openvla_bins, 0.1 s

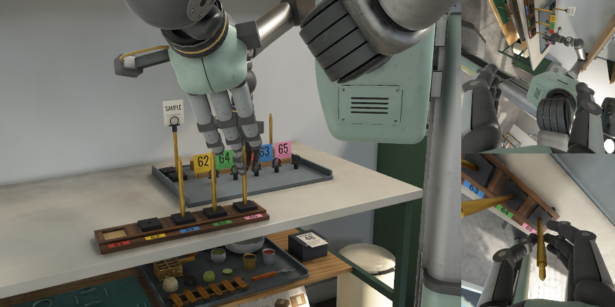R 35 39 1299, 3 96 27, 38 -26 89, 7, tips 0 -9 145, 23 22 146, 0 16 145, -23 22 147. L -3 -83 589, 19 22 96, -11 -96 24, 126, tips 0 76 145, 23 -74 147, 0 -74 147, -23 -74 147. Base. Camera 527, -3 -96 -27

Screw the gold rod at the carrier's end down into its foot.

127 128 128 129 169 140 0 128 128 128 128 128 128 128 128 128 128 128 128 128 128 128 128 128 128 255 128 128 128 128 128 128 128 128 128 128 128 128 128 128 128
